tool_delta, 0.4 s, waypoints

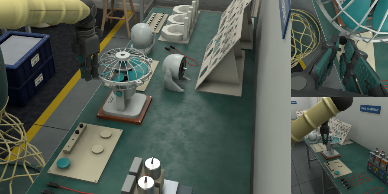R -198 643 1068, 0 100 0, 69 0 -73, 13. Base. Camera 844, 0 57 82, 100 1 0

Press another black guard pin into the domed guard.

R500500499500500500511 B501500500
